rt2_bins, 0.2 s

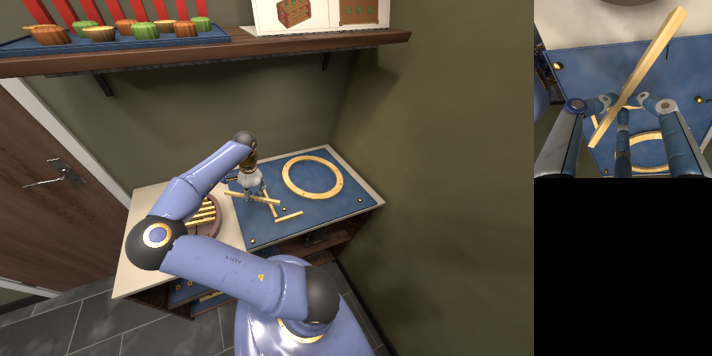R 449 33 964, 0 -3 -100, 82 -57 2, 15, tips 0 -17 146, 13 7 145, -13 8 145. Base. Camera 15 125 1530, 65 -23 -73, -33 -94 0

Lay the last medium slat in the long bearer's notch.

0 126 166 128 129 128 146 235 128 128 128 128 128 128 128 128 128 128 128 128
